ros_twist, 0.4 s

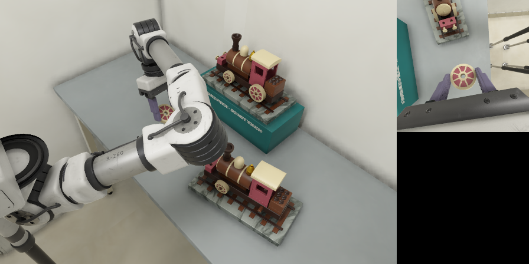R 620 117 187, -3 -29 -96, -97 -23 10, 57. Base. Camera 318 -462 813, 39 54 -74, 81 -58 0

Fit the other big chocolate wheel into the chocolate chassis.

twist: {linear: {x: -0.016, y: -0.221, z: 0.037}, angular: {x: 0.58, y: 0.16, z: -0.97}}
gripper: {position: 0.048}
cmd_vel: {linear: {x: 0.000, y: 0.000}, angular: {z: 0.000}}
